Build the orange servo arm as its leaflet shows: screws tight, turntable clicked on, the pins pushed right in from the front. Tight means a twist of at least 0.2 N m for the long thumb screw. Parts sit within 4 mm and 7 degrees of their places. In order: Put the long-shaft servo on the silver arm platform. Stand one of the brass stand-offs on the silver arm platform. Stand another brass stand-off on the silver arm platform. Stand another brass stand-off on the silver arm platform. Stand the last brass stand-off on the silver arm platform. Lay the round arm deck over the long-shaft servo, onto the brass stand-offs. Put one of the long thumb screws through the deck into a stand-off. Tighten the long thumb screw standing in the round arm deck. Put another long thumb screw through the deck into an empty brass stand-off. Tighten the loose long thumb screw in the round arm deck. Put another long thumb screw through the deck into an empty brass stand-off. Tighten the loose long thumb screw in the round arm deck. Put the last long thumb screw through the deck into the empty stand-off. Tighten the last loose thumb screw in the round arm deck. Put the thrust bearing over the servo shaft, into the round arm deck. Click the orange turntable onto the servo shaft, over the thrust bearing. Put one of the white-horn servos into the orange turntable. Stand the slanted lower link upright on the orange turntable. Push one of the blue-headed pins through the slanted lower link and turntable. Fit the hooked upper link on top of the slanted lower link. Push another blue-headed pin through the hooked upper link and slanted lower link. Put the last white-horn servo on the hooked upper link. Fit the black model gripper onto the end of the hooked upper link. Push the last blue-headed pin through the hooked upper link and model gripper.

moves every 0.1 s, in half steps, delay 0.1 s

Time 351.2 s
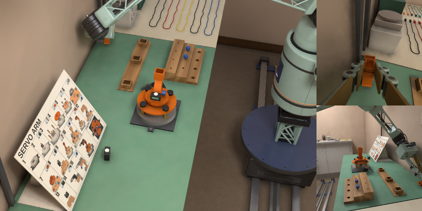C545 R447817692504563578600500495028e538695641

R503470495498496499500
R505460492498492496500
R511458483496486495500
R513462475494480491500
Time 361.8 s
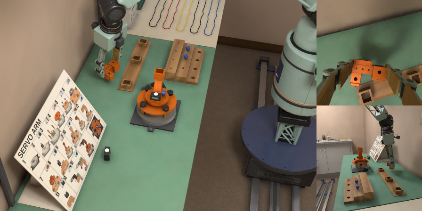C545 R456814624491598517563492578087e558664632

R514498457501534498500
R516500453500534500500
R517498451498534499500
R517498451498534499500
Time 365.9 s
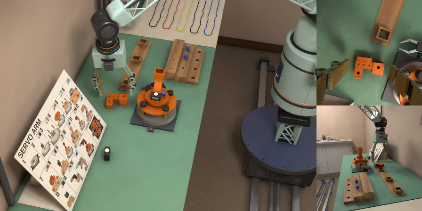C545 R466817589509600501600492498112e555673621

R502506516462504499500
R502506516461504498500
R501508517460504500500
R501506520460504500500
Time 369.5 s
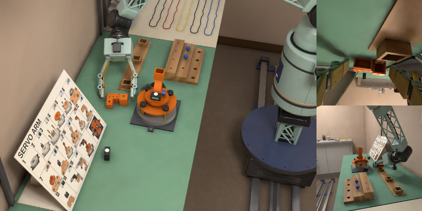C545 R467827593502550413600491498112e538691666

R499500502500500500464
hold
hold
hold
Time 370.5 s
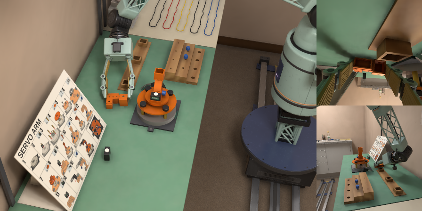C545 R467826594502550413600491497087e538691666

R502468501500496504500
R506456499500492512500
R509448497499486516500
R510448495499480521500
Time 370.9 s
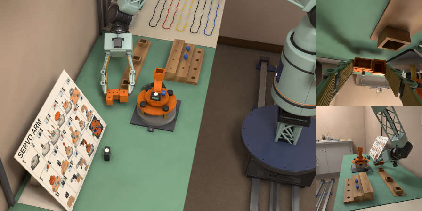C545 R468818593503550413600499503087e541684666

R510450492498476525500
R508450491497476527500
R509450494497476527500
R509450497499476528500
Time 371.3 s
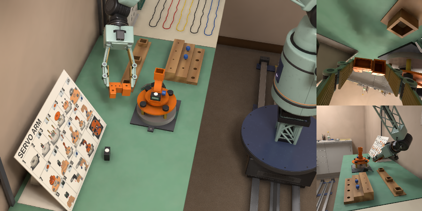C545 R470807592508551414596519520087e545678665

R508452495499478528500
R509450494497476527500
R509450494497476527500
R510448495497476527500
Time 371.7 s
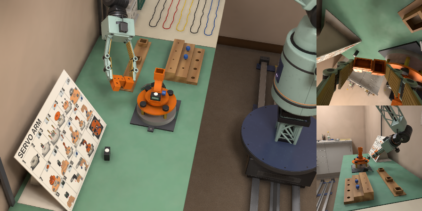C545 R472796591512553416585539536087e549671663

R512448496499478528500
R511448498499476528500
R509446497497476527500
R508450495497476527500
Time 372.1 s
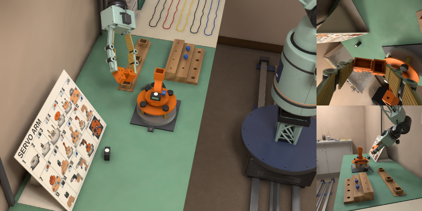C545 R474785590515555418567556550087e554664662

R509450494497476527500
R509448497499478528500
R509448497499478528500
R509448497497476527500
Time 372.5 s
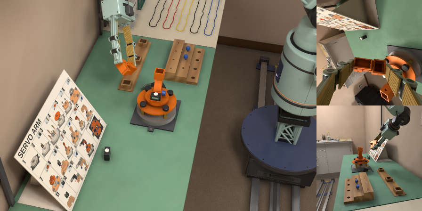C545 R476774589517558420544568559087e559657660

R509452497497476527500
R509452497497476527500
R509452497499478528500
R508454495499478528500
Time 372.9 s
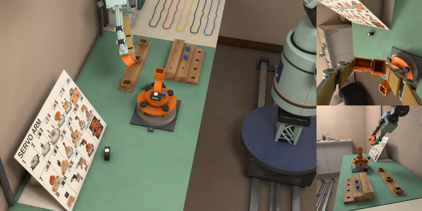C545 R478763588518561423517575564087e564651659

R510458495498476525500
R510468495496474524500
R510478495494472520500
R510488495491470518500
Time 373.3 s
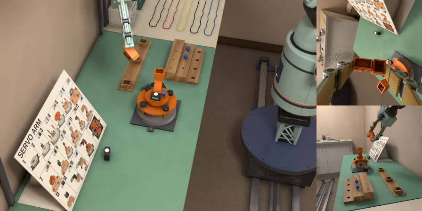C545 R481756587521564426490577564087e568647657

R510496492489470517500
R510500492490470515500
R512500493492470516500
R510500495493470515500
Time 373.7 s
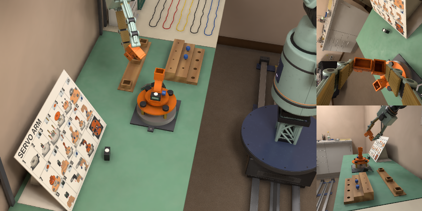C545 R483756585529563428466577554087e564651655

R507498497495482508500
hold
R500498500
hold
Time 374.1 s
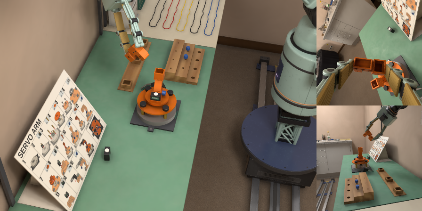C545 R484756585533563429459577549087e563653654

R500498500499498502500
R506498499497486508500
R512500496493474515500
R512500493492470516500
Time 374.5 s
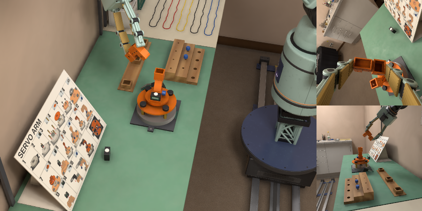C545 R485755584536563431449575542087e562654653

R513500494492470516500
R513500494492468516500
R514498493492468516500
R512498493492470516500
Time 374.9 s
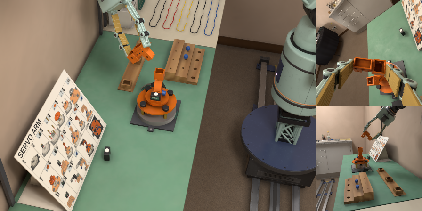C545 R488755583543565437431569524087e560657650

R510498495494470517500
R510500495494470517500
R512500493492468516500
R512500493492468516500
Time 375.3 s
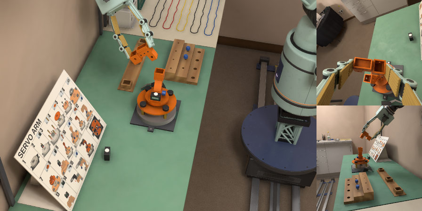C545 R490755582548568444419559503087e560658646

R510500495492468516500
R512498496492470516500
R512500496494470517500
R513500494494470517500
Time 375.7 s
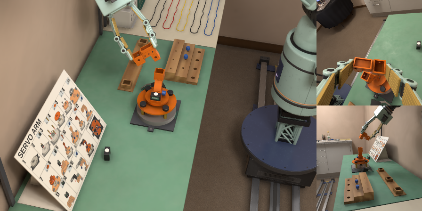C545 R493756581551572452414547480087e560658642

R513500494495470516500
R512498493495468516500
R512498493494468517500
R510500495494470517500
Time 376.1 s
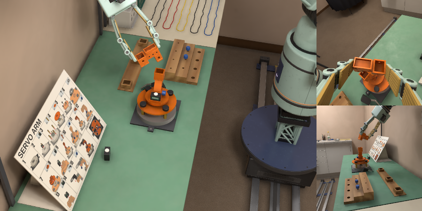C545 R495756579551576461416534457087e562657638

R512500496494470517500
R512498493492470516500
R512496493494468517500
R509498494494468517500
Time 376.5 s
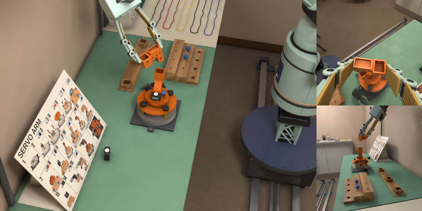C545 R498756578549581468425520437087e566654634

R512498493494470517500
R512500493494470517500
R513504494493468515500
R513510494493466510500
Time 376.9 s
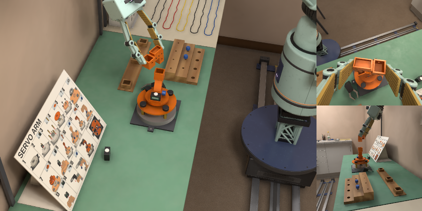C545 R501756577546585475441508420087e570650631

R513516494496466507500
R512522493495466504500
R512524493496466502500
R508524495497468501500
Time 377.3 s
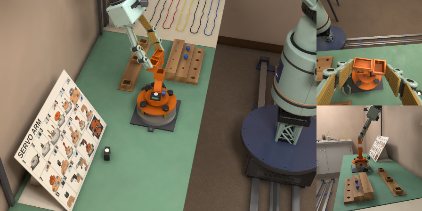C545 R503761576548586483464502407087e569652626

R508520495497472501500
R504514498497480501500
R504508498497490501500
hold
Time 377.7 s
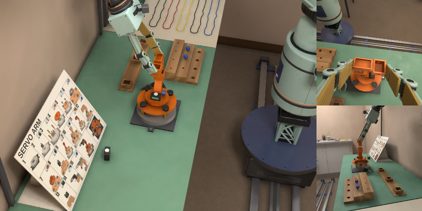C545 R504764575549586489479500402087e568655622

R500500500
R499500502500500500500
hold
hold
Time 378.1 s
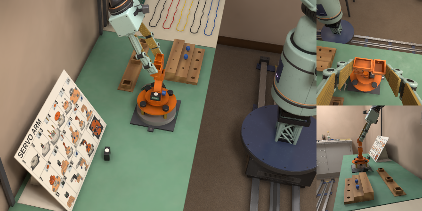C545 R504765575549586489479500402087e568655623

R500502500
R503506499502498501500
R503510499
R503512499
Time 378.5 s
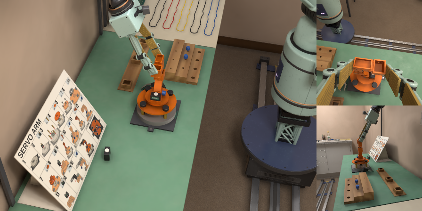C545 R505766575549587490480500402087e568655622

R503512499499500502500
R503512499
R502516501
R500524500
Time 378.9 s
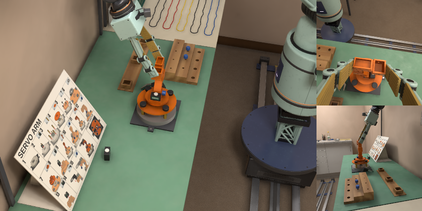C545 R505770575548587490480499402087e568655622

R500526500
R500524500
R500518500
R501514503
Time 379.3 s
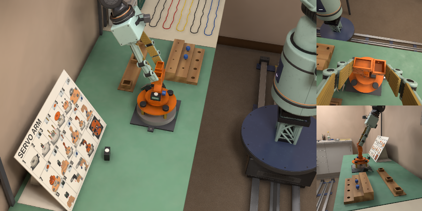C545 R505775575548587490480499402087e567657621

hold
hold
hold
R500508500500500500514
R500508500500500500512
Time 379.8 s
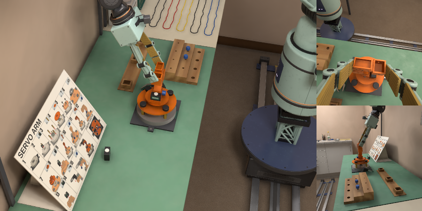C545 R505775575549587490480500402087e566657621

hold
R503504499
hold
hold
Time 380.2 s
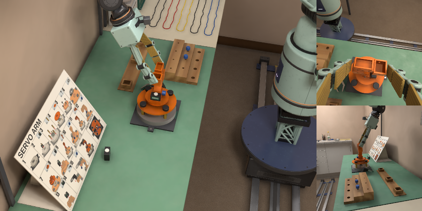C545 R505776575549587490480500402099e566657621

R499494502
R496488502
R488474504
R477460506
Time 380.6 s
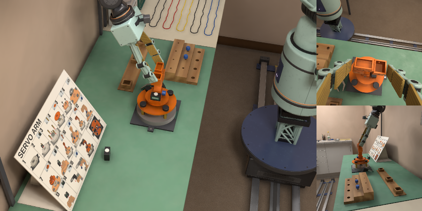C545 R504773576548587490480500402099e567657622

R469450508
R466446509
R467448510501504498500
R478458512501508498500
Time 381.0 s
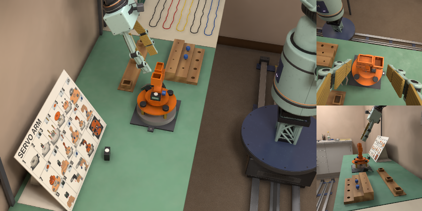C545 R497761578548587490479500402099e565658624

R492478516504516498460
R505496522507524497460
R513510528508530498460
R515516531507534500500
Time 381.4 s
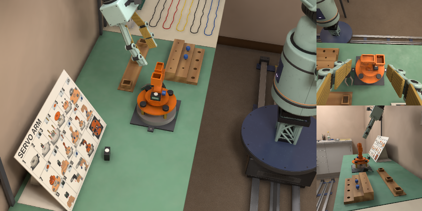C545 R498760582547587486463505407089e566655628

R517520532509536501460
R518522531510536499465
R521520530510534499500
R520518532509534501500
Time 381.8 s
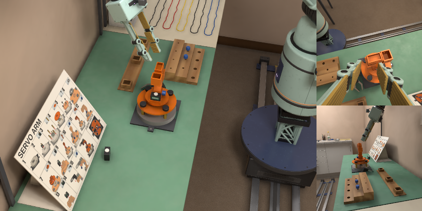C545 R502765589543588479439511421040e571648635

R522518533511534502500
R519520536512534500500
R518520535510534499500
R518522535510534499500
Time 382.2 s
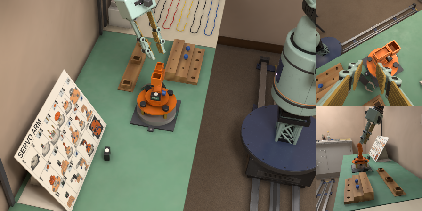C545 R506769596538589474421516441040e577641641

R519522534512536500500
R518522531512536500500
R519520529512534500500
R518520531510534499500
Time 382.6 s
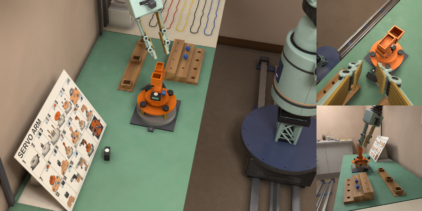C545 R510774603531591472408521466040e582635646

R514516523507526500500
R507506512504512500500
hold
hold
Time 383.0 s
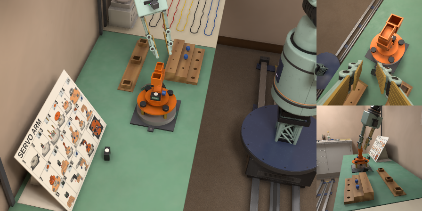C545 R512776606527592471405522479040e585632648

hold
R509510515506514499500
R518520531508530498500
R522522536510536499500
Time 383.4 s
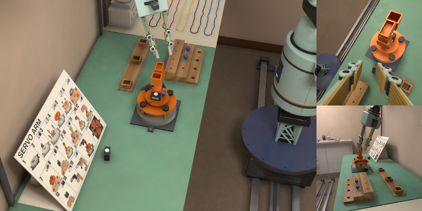C545 R514779609525592471403523490040e587631649

R519522534510536499500
R520522532510534499500
R519522534512534500500
R520522532512534500500
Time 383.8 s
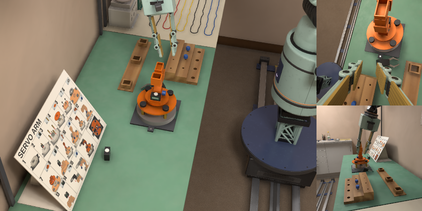C545 R519784616518594471404524518040e592627653

R520522532512534500500
R519524534511534498500
R519520536511534498500
R519522536512536500500
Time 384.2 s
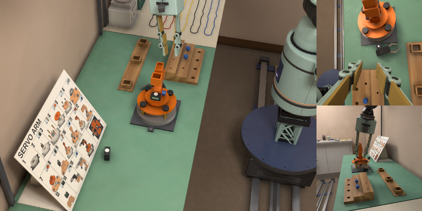C545 R523789624512596474413523544040e595624655

R523520534512536500500
R523524534513534499500
R522526533511534498500
R522524533511534498500
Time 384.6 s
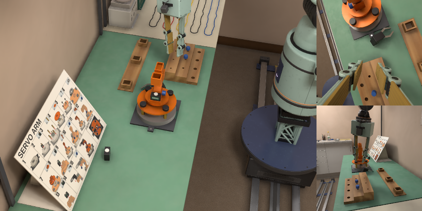C545 R528794631506597479429519567040e598622657

R521524535513534499500
R520524532513534499500
R520522532513534499500
R520520532513534499500
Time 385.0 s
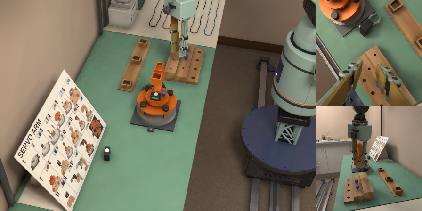C545 R532799638503599485449514585040e600621658

R520520532511536498500
R519522534510536499500
R521524535513534499500
R520522532513534499500
